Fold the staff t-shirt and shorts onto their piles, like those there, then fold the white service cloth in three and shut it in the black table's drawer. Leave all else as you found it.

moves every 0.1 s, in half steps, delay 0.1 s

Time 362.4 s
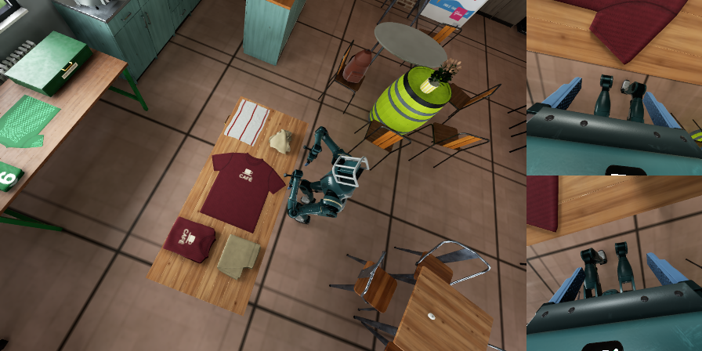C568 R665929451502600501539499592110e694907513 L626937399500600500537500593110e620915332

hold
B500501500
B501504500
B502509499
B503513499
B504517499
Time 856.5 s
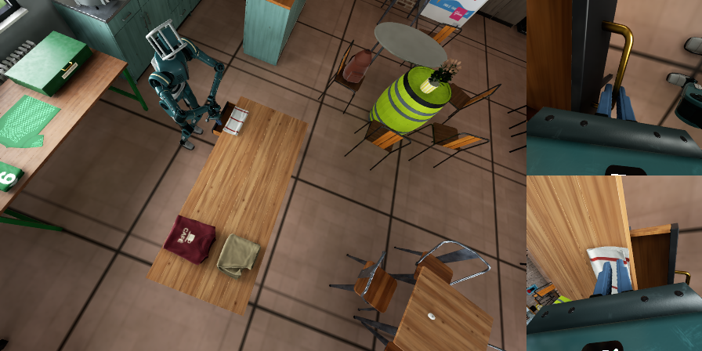C568 R468961547546587483419549532010e395881508 L455999607526596490410528533010e458912673

L458502521506502509500
L462502519506502509500
L471502515506502509500
L484502511
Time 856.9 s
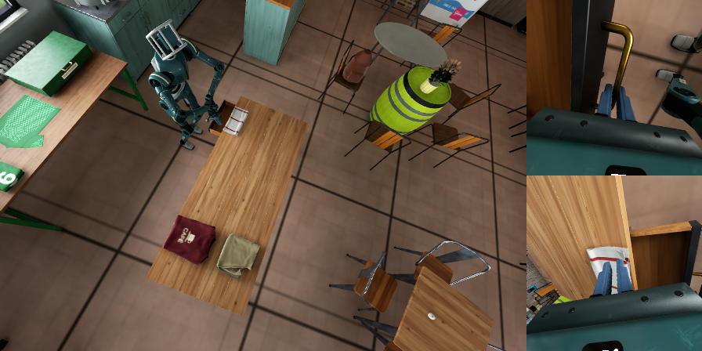C568 R468961547546587483419549532010e395881508 L446999610520598492408521534010e457913675

hold
L500502504
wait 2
L498502506
L493502507503502502500
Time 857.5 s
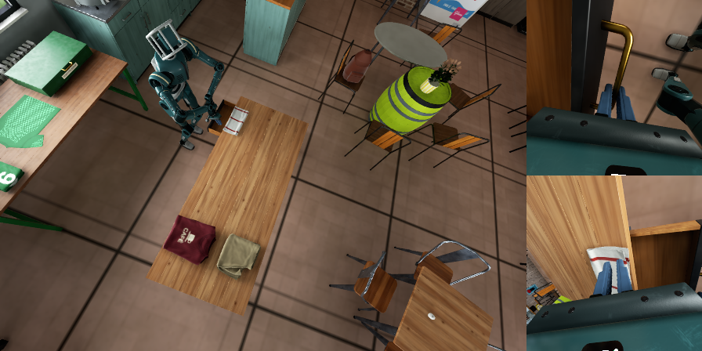C568 R468961547546587483419549532010e395881508 L444999611518598493408519534010e457913675

L490502508
L490502508503502502500
L490502508505502503500
L490502508
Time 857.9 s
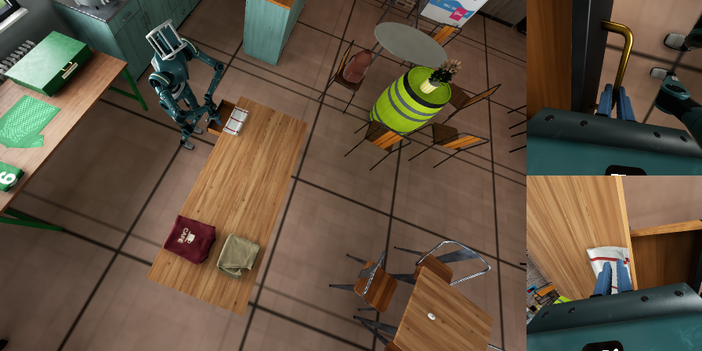C568 R468961547546587483419549532010e395881508 L442999611516598493408518534010e457914676

L490504508503502502500
L487504509503502502500
L487504509
L489504510503502502500
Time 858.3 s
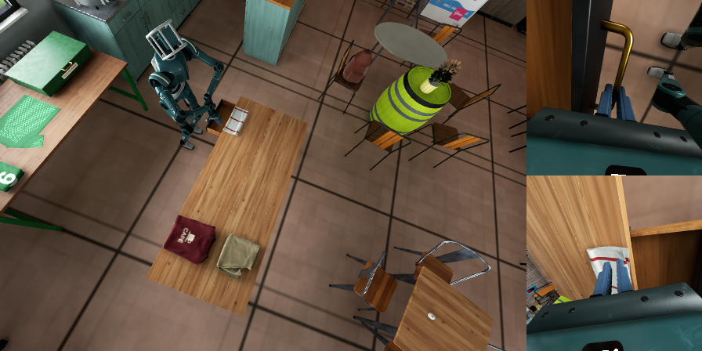C568 R468961547546587483419549532010e395881508 L440999612515599494407516534010e457914676

L490504508505502503500
L489504510
L489504510503502502500
L489504510503502502500
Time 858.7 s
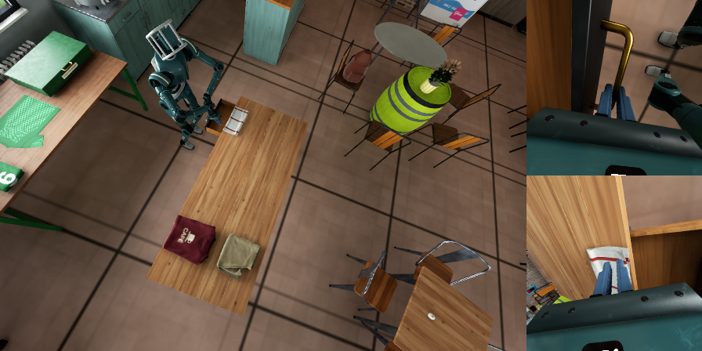C568 R468961547546587483419549532010e395881508 L438999613513599495407514534010e457915676

L490504508503502502500
L489504510505502503500
L489504510
L489504510503504502500
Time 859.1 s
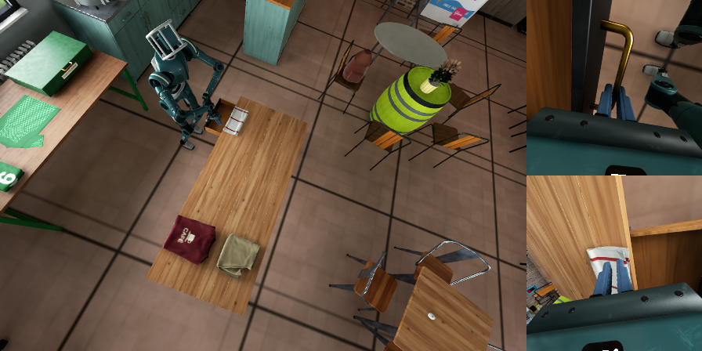C568 R468961547546587483419549532010e395881508 L435999614511599496407512534010e456915676

L489504510503504502500
L489504510503502502500
L489504510503502502500
L490504508503502502500
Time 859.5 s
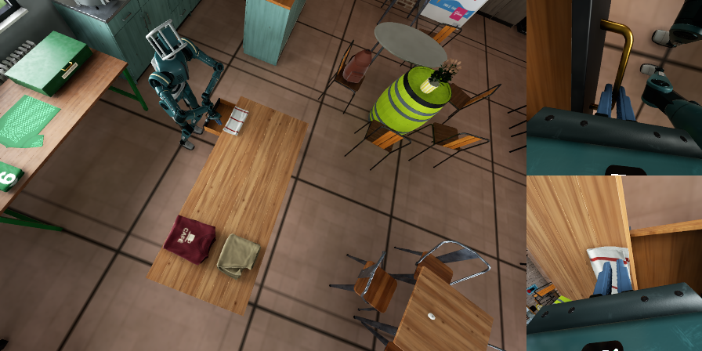C568 R468961547546587483419549532010e395881508 L433999615510599496407511534010e456916677

L489504510505502503500
L489504510
L489504510503504502500e502496494
L489504510503504502500
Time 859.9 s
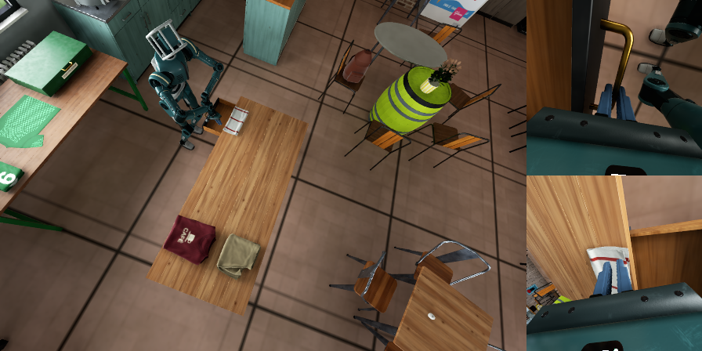C568 R468961547546587483419549532010e395881508 L430999616508600497406509534010e456916677

L489504510503502502500
L489504510505502503500
L489504510
L489502510503504502500
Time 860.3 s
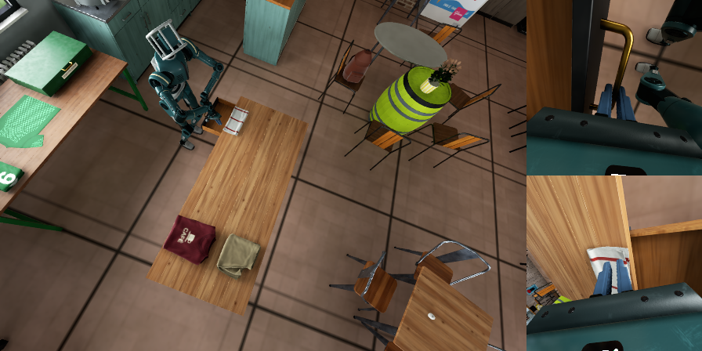C568 R468961547546587483419549532010e395881508 L427999617506600498406507534010e456916677

L489502510503504502500
L489502510503502502500
L489502510503502502500
L489502510505502503500
